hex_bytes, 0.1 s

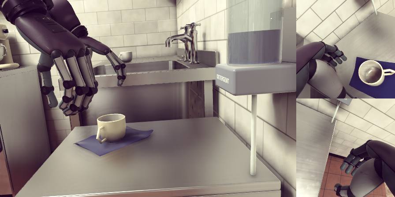R -154 89 430, -15 98 13, 94 18 -30, 32, tips 15 18 140, 21 66 141, 4 65 141, -13 66 136, -27 69 121. L -159 105 775, 0 100 -3, -100 0 5, 108, tips 15 19 139, 21 -104 141, 4 -104 140, -13 -104 136, -27 -102 123. Camera 281, -2 21 98, 100 7 0

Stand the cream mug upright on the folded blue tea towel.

800800800800800800B6C8008008008008008008008008008008008008008008007CD82B7B08008008000EC800800800800800800800800800800800800800800800
